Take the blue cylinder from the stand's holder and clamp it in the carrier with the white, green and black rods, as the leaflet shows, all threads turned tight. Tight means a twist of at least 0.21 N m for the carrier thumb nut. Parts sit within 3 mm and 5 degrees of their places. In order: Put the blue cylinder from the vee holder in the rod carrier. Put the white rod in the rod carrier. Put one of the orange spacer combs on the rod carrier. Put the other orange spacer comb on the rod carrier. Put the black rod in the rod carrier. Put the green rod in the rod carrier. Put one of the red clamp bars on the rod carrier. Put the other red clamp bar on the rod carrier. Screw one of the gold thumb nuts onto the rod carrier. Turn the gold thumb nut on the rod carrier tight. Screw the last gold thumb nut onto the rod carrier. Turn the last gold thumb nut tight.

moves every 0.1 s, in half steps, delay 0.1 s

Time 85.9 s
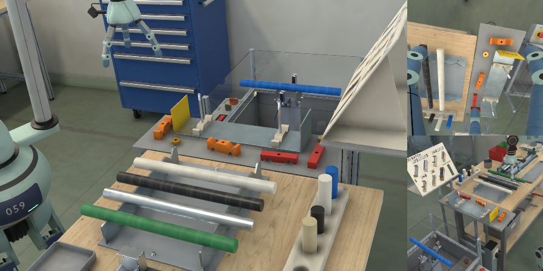C530 R437618572500600500573500569142t500418647i571541647m429541647e351553555

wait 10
B500501500
B500503502
B500506504
B500510505
B501513506
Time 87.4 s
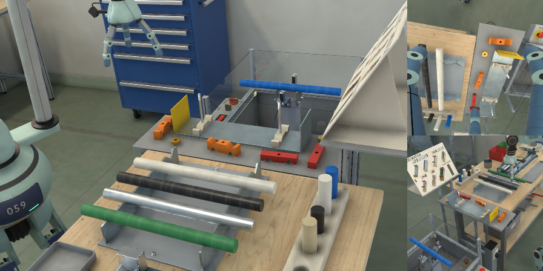C530 R437617573500600500572500569142t500418647i571541647m429541647e352553556

B501516508
B501519510
B501522511
B501525512
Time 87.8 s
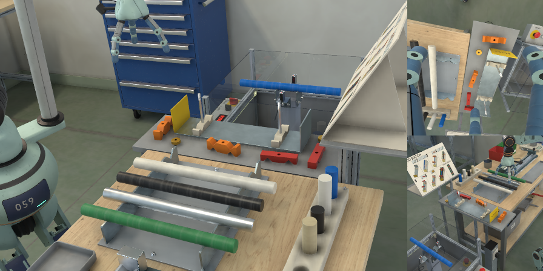C530 R442617580500600500571500571142t500418647i571541647m429541647e357553561

B500527514
B500530516
B501531516
B501533517
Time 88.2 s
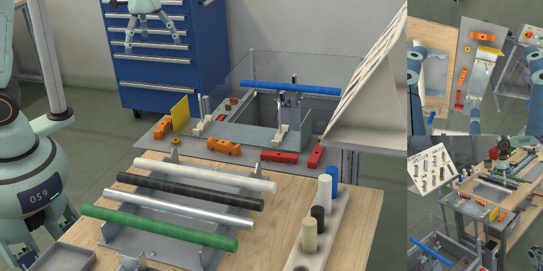C530 R449618593500600500568500574142t500418647i571541647m429541647e365553571

B501535518
B501537519
B501538519
B501538519
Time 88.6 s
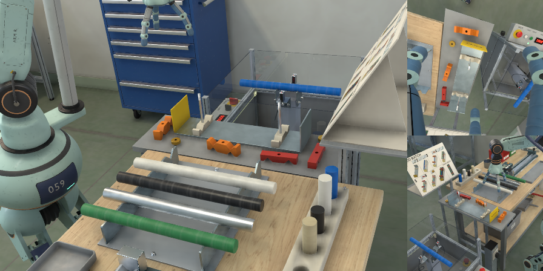C530 R458618610500600500563500577142t500418647i571541647m429541647e376553583

B501539520
B501539520
B501539520
B501540520
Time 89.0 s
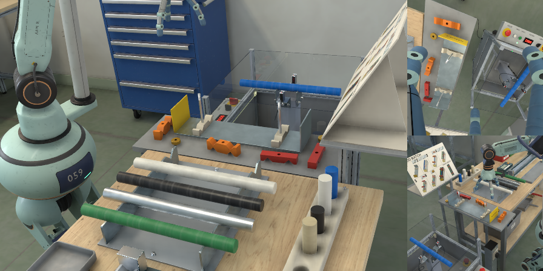C530 R467618629500600500559500581142t500418647i571541647m429541647e386553597

B501539520
B501538520
B501537519
B501536518
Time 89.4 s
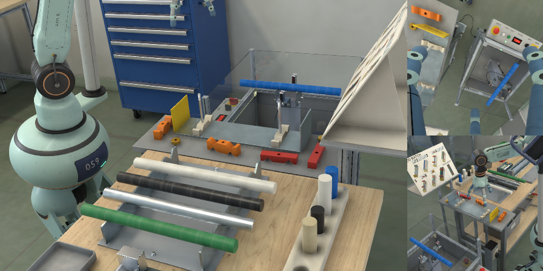C530 R475618649500600500554500584142t500418647i571541647m429541647e396553612

B501534517
B501533517
B501531516
B501529515
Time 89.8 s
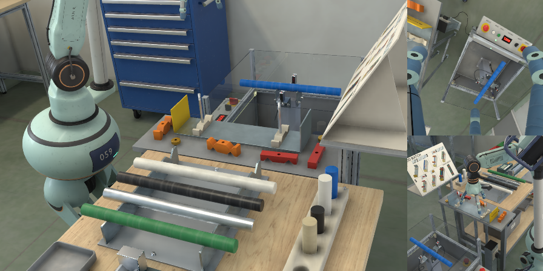C530 R481618667500600500549500587142t500418647i571541647m429541647e404553626

B501526513
B500524512
B500521511
B501518510
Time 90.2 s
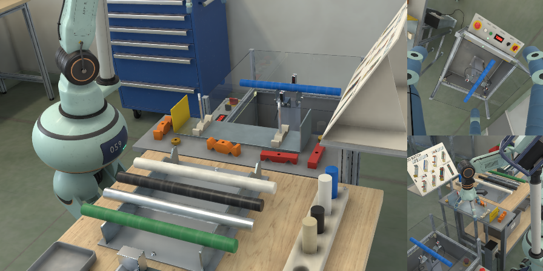C530 R485618681500600500546500589142t500418647i571541647m429541647e410553637

B501515508
B501512506
B500508504
B500505503
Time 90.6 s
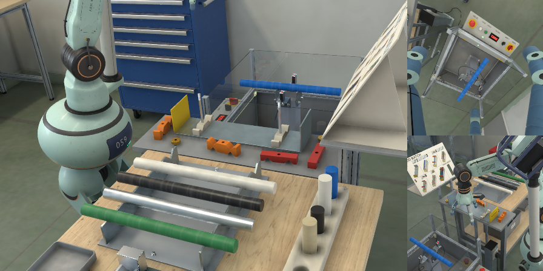C530 R487618690500600500543500590142t500418647i571541647m429541647e413553644

hold
hold
hold
hold
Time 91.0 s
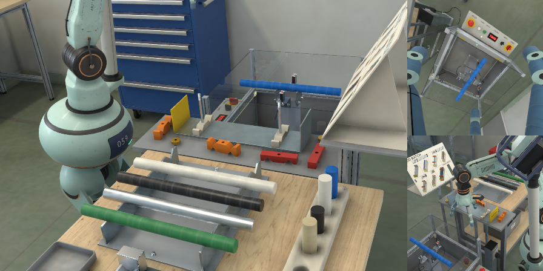C530 R487618691500600500543500590142t500418647i571541647m429541647e413553645

hold
R516518499502500500500t500504500i496498500m504498500
R536540496504500499500t500512500i490494500m510494500
R558564494503500497500i490494500m510494500
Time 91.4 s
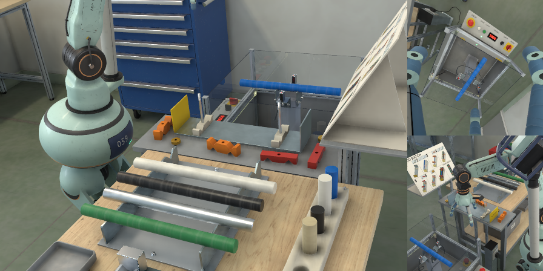C530 R488619691500600500543500590142t500419647i570540647m430540647e414554645

R573578495505500497500t500510499i491495499m509495499
R582590493507500496500t500506500i491495500m509495500
R588594492509500494500t500505500i490495500m510495500
R590598491509500494500t500505500i490494500m510494500
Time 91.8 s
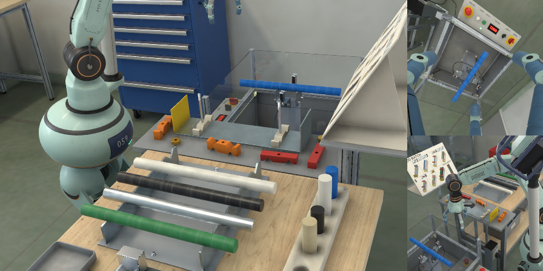C530 R503635690501600504543496590117t500433647i557533647m443533647e425559649

R590598491509502494500t500507500i490494500m510494500
R588598492507502494500t500508500i490494500m510494500
R590598491507500494500t500508500i490494500m510494500
R592600491509500494500t500508500i490494500m510494500
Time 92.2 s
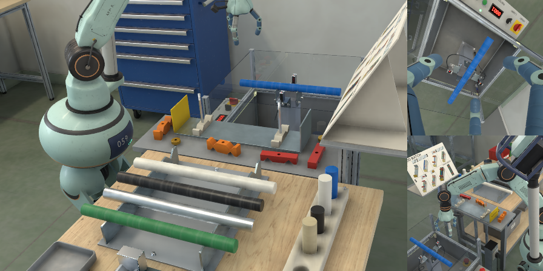C530 R522656689504599510543489590093t500441647i545526647m455526647e441569652

R590600491509500494500t500508500i490494500m510494500
R591598493509500492500t500509500i496497500m504497500
R591596493509500492500t500511500i496498500m504498500
R584592492507502494500t500512500
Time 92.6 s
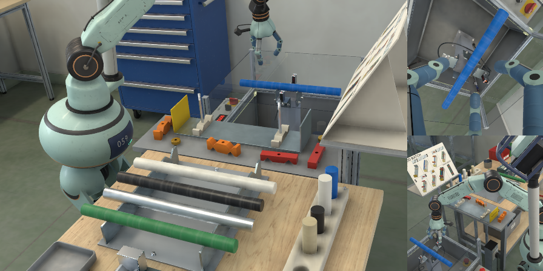C530 R541677687506598516542483589070t500451647i534520647m466520647e458587654

R576584492507502494500t500502500i494497499m506497499
R558564496t500510498i484491495m516491495
R540544498503500495500t500504499i496498499m504498499
R520522500t500512497i492495497m508495497
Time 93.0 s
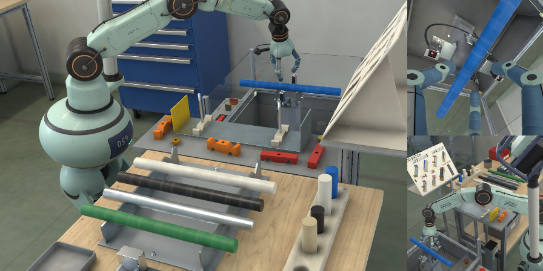C530 R557695686509597521543478588054t500460646i528516646m472516646e470609654

R506506499502500498500t500499501i508505502m492505502
hold
hold
R503516503i504502501m496502501
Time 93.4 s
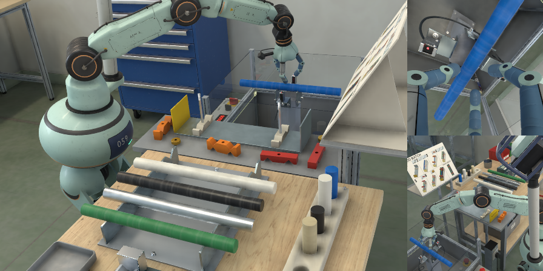C530 R560697686510597522542476588051t500465646i528516646m472516646e472612654

R506534507t500499500
R506546511
R504548511
R504542511
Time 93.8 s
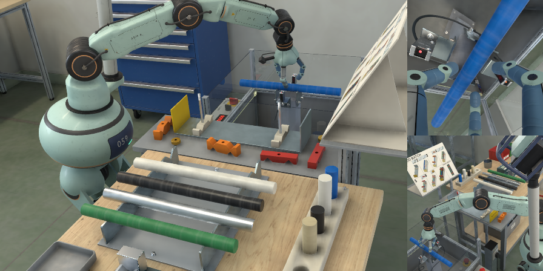C530 R560704687510597522542476588057t500463647i532518646m468518646e473617655

R504534509
R503520503
hold
hold
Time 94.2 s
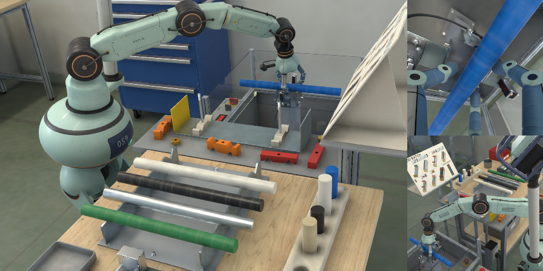C530 R561711689510597522542476588057t500463647i532518646m469518646e474623656

R500500500t500506500i495497500m505497500
Rt500512500i490494500m510494500
Rt500512500i490494500m510494500
Rt500512500i490494500m510494500
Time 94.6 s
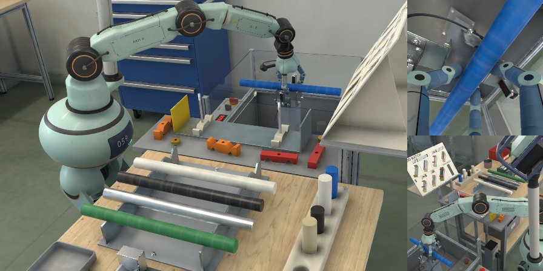C530 R561711689510597522542476588043t500471647i526515647m475515647e474623656

R500500500502500500500t500499500i489494500m510494500
Rt500504498i496497498m503497498
Rt500510496i492494495m508494495
Rt500516494i487491491m513491491
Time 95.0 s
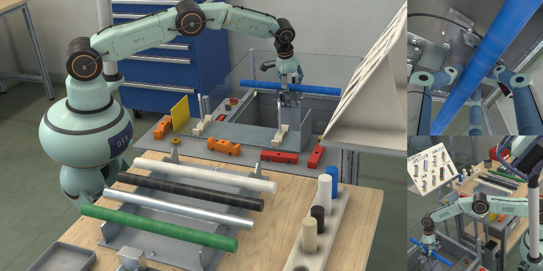C530 R561711689510597522542475587033t500472647i519513647m481512647e474623656

Rt500516494i486490492m514490492
Rt500517494i487490493m513490493
Rt500517493
hold
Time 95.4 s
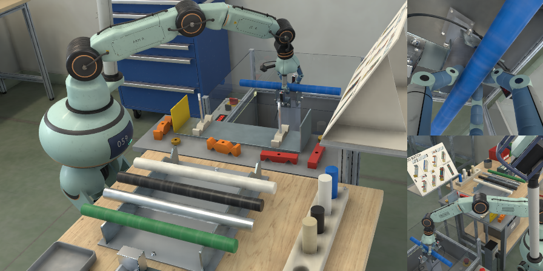C530 R561711689510597522542475587023t500474647i511511643m489511643e474623656

hold
hold
hold
R498496500
hold
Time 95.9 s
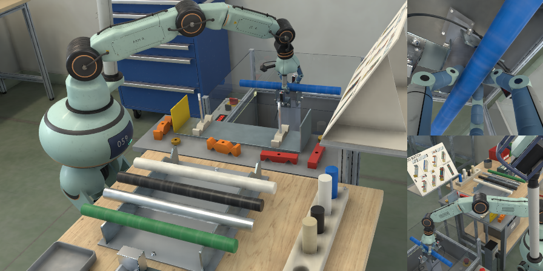C530 R561711689510597523542475587022t500474647i511511643m490511643e474623656

R500496500
hold
hold
R500476500
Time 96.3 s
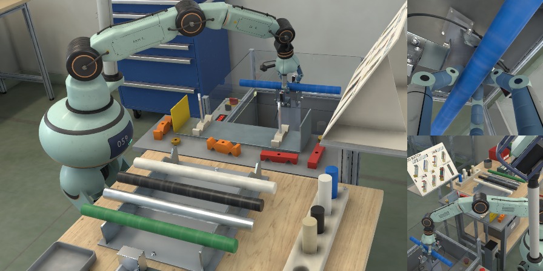C530 R561711689510597523542475587022t500474647i511511643m490511643e474623656

R500452500
R498434498
R498424498
R497406495
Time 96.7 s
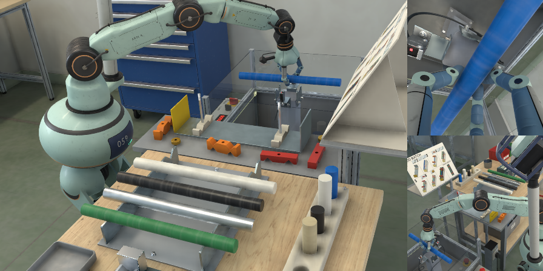C530 R561700689511597523542475587022t500474647i511511643m490511643e473618655

R491394488
R480388465497500503500
R470396443495500503500
R458418419495500503500
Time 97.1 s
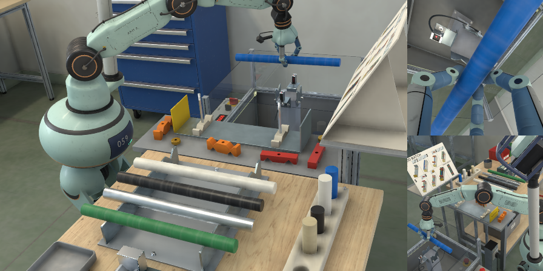C530 R559678684510597521542477588022t500474647i510511643m490511643e469605653

R448444399493500506500
R443468387493500506500
R441486388493500506500
R441496388491500506500
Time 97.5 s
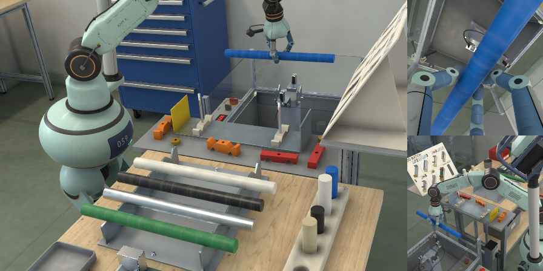C530 R548668662508598517543481588021t500474647i510511643m490511643e460587643

R441498388491500506500
R441498384491500506500
R441498386491500506500
R441500386491500506500
